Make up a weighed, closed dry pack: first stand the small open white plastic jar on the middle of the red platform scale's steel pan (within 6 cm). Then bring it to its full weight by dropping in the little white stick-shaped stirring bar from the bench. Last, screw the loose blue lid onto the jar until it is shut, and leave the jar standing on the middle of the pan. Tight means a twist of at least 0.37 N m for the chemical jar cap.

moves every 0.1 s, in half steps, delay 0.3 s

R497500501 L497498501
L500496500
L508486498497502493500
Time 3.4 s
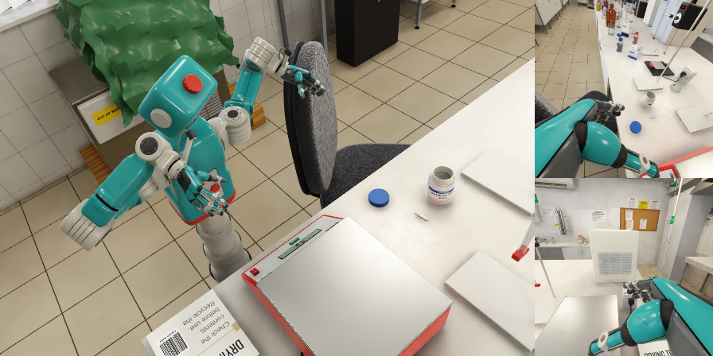C546 R454649383580560503512489401063t510492581i514569582m503570583r492570580l481569568e383654376 L503658468540554426432463436063t510508581i514431582m503430583r492430580l481431568e462666521

L522468495493506486500
L539450492490510479500e539502487
L557434489488510471500e556504479
L575424491484508466500e564504470
L589422495480504464500e569510463
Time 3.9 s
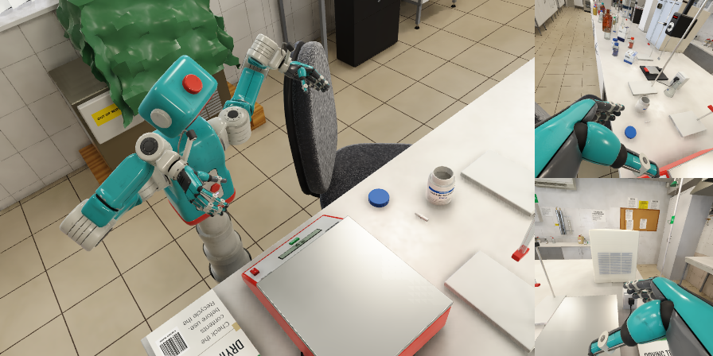C546 R454649383580560503512489401063t510492581i514569582m503570583r492570580l481569568e383654375 L508651466542547422426467441063t510508581i514431582m503430583r492430580l481431568e467666520

R496498502 L604430500481500466500e577516450
L621450504485492471500e580522438
L634482505491484477500e574526429
L644518502499480487500e566530423
L643560496509476501500e558536416
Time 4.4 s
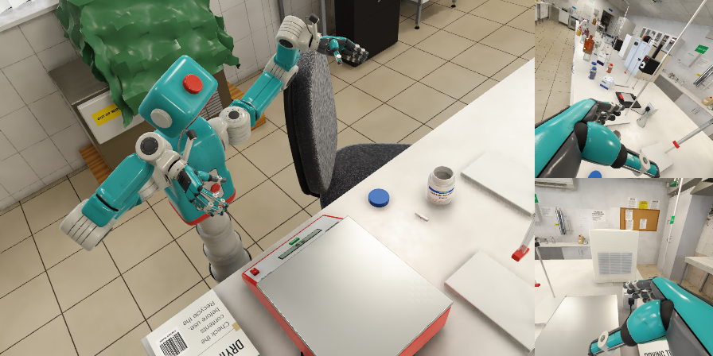C546 R454649383580560503512489401063t510492581i514569582m503570583r492570580l481569568e383654376 L535633466550521416418482446063t510508581i514431582m503430583r492430580l481431568e486669508

L633600485520476510500e550540415
L614632474531480518500e536544411
L589650465539484525500e526542412
L562658459542490527500e515540422
L534650458542498527500e507536433
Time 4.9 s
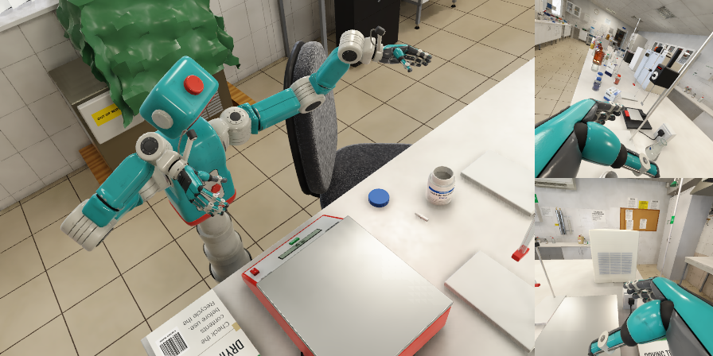C546 R454649383580560503512489401063t510492581i514569582m503570583r492570580l481569568e383654376 L572653463563532430429488431063t510508581i514431582m503430583r492430580l481431568e500678487

L515628462537502524500e502530442
L502598471530504517500e500524455
L496564481521504511500
L494530491510502506500
L494508498
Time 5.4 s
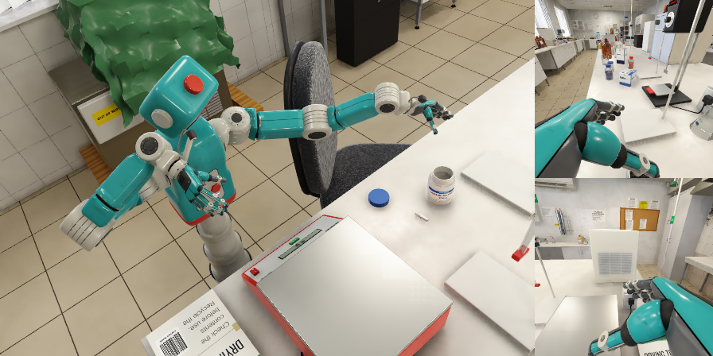C546 R454649383580560503512489401063t510492581i514569582m503570583r492570580l481569568e383654376 L583690453554567449432498427063t510508581i514431582m503430583r492430580l481431568e502688471

hold
hold
hold
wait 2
L490496501
L489494502
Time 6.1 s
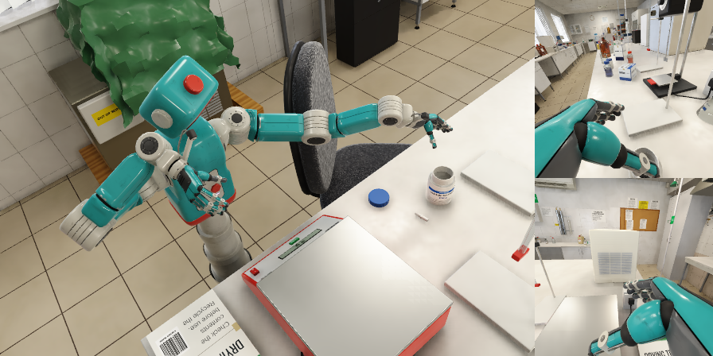C546 R454649383580560503512489401063t510492581i514569582m503570583r492570580l481569568e383654376 L582695452551571451431499427063t510508581i514431582m503430583r492430580l481431568e502688470

L491496503
hold
hold
hold
R496502500 L496502500
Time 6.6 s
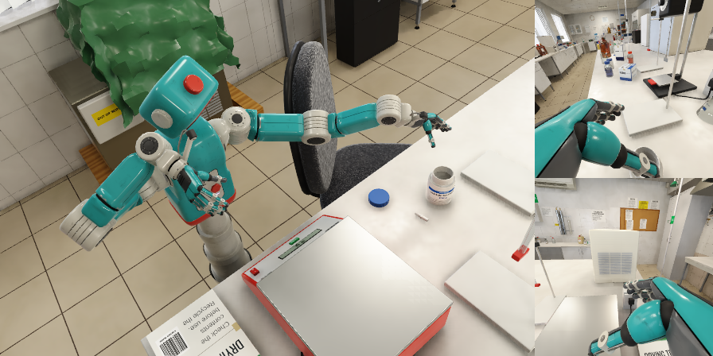C546 R454649383580560503512489401063t510492581i514569582m503570583r492570580l481569568e383654376 L582694452551571451431499427063t510508581i514431582m503430583r492430580l481431568e502689471

R497514501e512526493 L496514500e500516486
R497532501e518546490 L494530501502500501500e500538481
R498546499e516558489 L494544501e501550484
R498552499e512560489 L496552500e500554486
R497548501e511554490 L494548501e500552488
R494542501e510550492 L494540501e500548488
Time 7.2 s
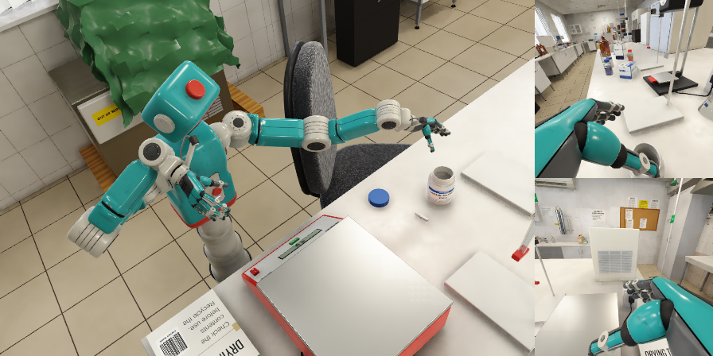C546 R454655382580560503512489401063t510492581i514569582m503570583r492570580l481569568e385662374 L582701452551571452431499427063t510508581i514431582m503430583r492430580l481431568e502696469

R493540503e512550493 L494538501e501546487
R496536502e513546494 L494534501e503544485
R496524502e512536496 L494522501e503536485
Re508520498 L494506501498500499500e501516487
hold
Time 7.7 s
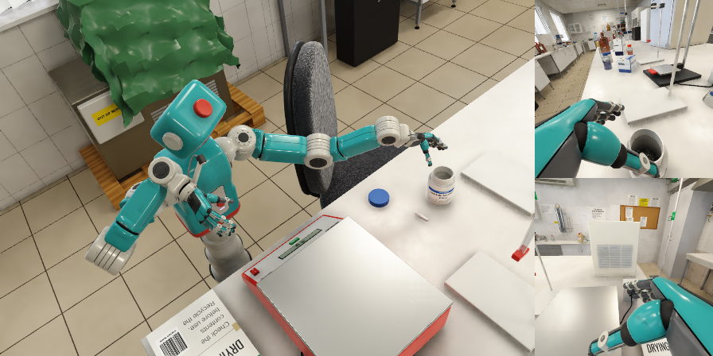C546 R454667382580560503512489401063t510492581i514569582m503570583r492570580l481569568e388675372 L582713452551571452431499427063t510508581i514431582m503430583r492430580l481431568e502710466

hold
hold
hold
hold
Lr500502500
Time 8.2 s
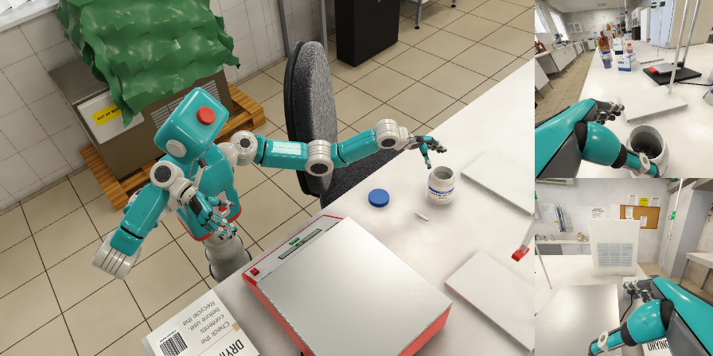C546 R454668383580560503512489401063t510492581i514569582m503570583r492570580l481569568e388677372 L582714452551571451431499427063t510508581i514431582m503430583r492430580l481431568e502712465

Li501500500m501500500r500515499l501508503
Lr501538487l503529502
Li502500500m501500500r501539471l505541487
Li501500500m501500500r501525466l504532470
Lr501507476l502514471
Lr500501491l500502485
Lr500500497l500499496
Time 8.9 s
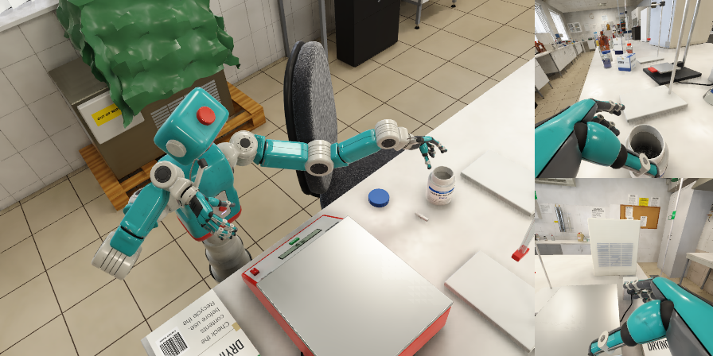C546 R454668383580560503512489401063t510492581i514569582m503570583r492570580l481569568e388677372 L582714452551571451431499427063t510508581i515431582m504430583r493471560l485468563e502712465

L497502501r500500499l500499498
L500514496
L506526490l500500499
L508532488
L506534487
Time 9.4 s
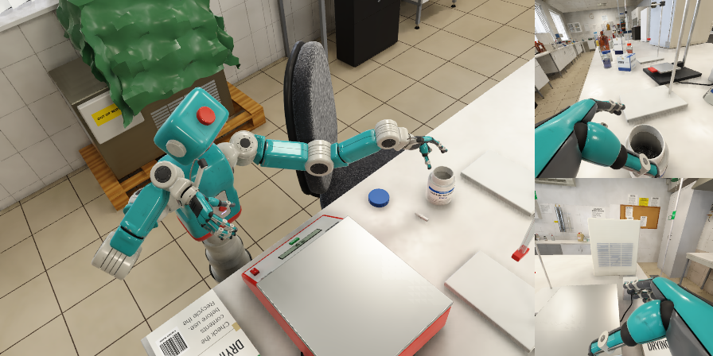C546 R454668383580560503512489401063t510492581i514569582m503570583r492570580l481569568e388677372 L582715452551571451431499427063t510508581i516431582m504430583r493473544l486474540e502712464

L504534491
L502530494
L499524497
L497516498
hold
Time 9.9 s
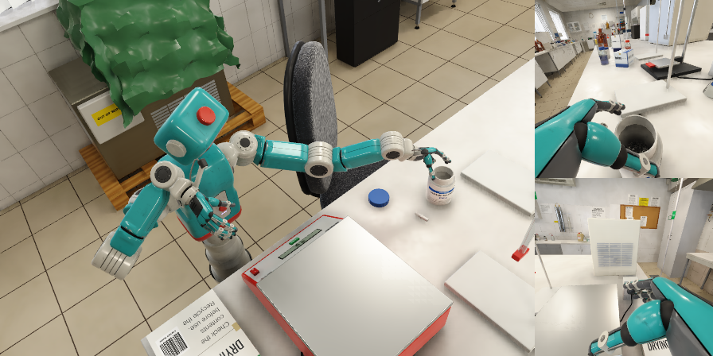C546 R454668383580560503512489401063t510492581i514569582m503570583r492570580l481569568e388677372 L585724449551571451431499427063t510508581i516431582m504430583r493473544l486474540e502712462

hold
hold
L493498503t500493501i500507501m500505500
L493498503501498498500
Lt500494500m500505500
L494498501500500500500t500496500i500504500m500505500
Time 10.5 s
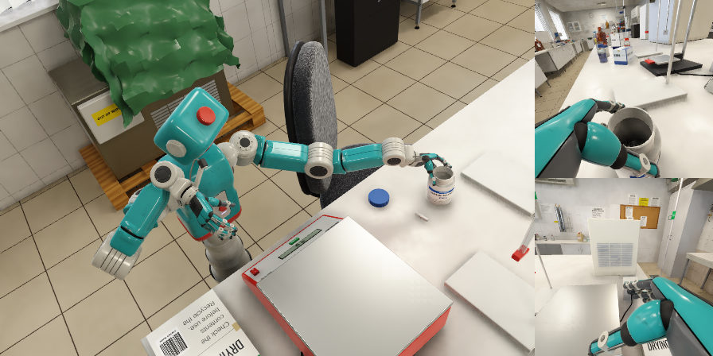C546 R454668383580560503512489401063t510492581i514569582m503570583r492570580l481569568e388677372 L585727448551571451431499427063t510508581i516431582m504430583r493473544l486474540e502712462

Lt500495500m500505500
Lt500495500i500503500m500505500
Lt500499500i500498500m500505500
Lt500498500i500500499m500501500
Lt500491500i500504500m500503500r500500499l500500499
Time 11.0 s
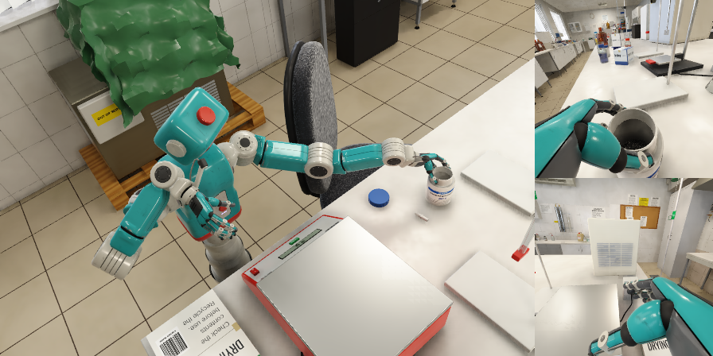C546 R454668383580560503512489401063t510492581i514569582m503570583r492570580l481569568e388677372 L585727448551571452432500427050t510499582i516439583m504439583r493473544l486474540e502712462

Lt501484500i500507501m500506500r500500498l500500498
Lt501481499i500508501m500509499l501500498
Lt501483499r500500498
L493492500t501483499i499510500m500511499r500500498l501500498
L491462499500504500500
L488430497500508500500r500500498
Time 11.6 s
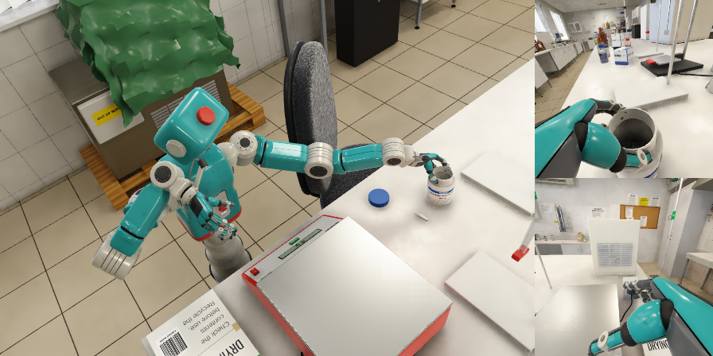C546 R454668383580560503512489401063t510492581i514569582m503570583r492570580l481569568e388677372 L585727448551571452432500427048t510497582i516439583m504439583r493474542l486474538e502712462

L484406495500508500500
L483394494500510500500t502482498i500508500m499509498r500500498l500500498
L480390490500512500500
L474392481500512500500
L459404467501514498500
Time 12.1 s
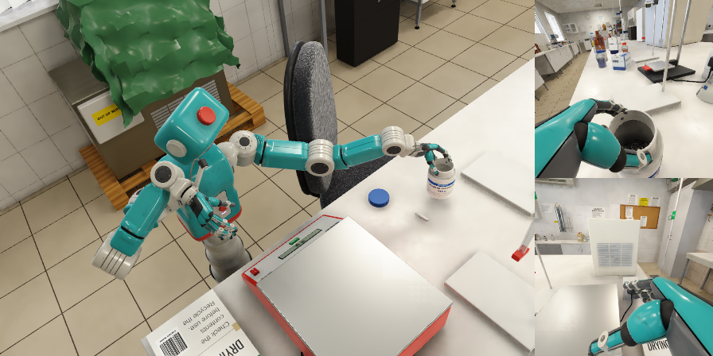C546 R454668383580560503512489401063t510492581i514569582m503570583r492570580l481569568e388677372 L584712447549571449428500430047t510498582i515440583m505440583r494474539l486474536e503705461

L445422453499516497500t500484499i499504500m501512499r500499499l500499500
L430448439498518499500
L420472432499520502500
L416490427500522500500
L418498424500520500500
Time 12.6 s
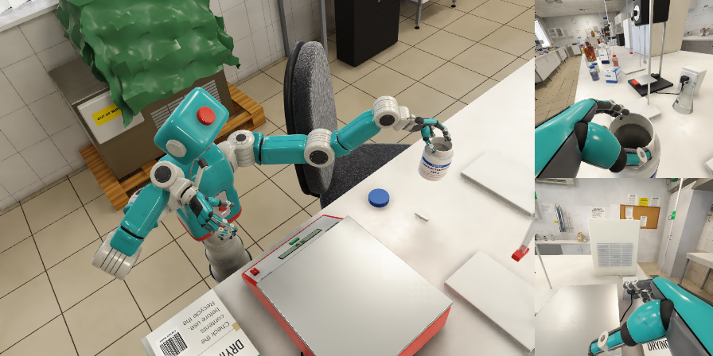C546 R454668383580560503512489401063t510492581i514569582m503570583r492570580l481569568e388677372 L574687438542571443420500441045t511496582i516443583m503439582r494473538l486474534e503697455

L417504423500518500500
L417504423500518500500
L415502424499518502500
L415500424499520502500t499484498r500499500l500499499e475514460
L417500425500520500500e476510463
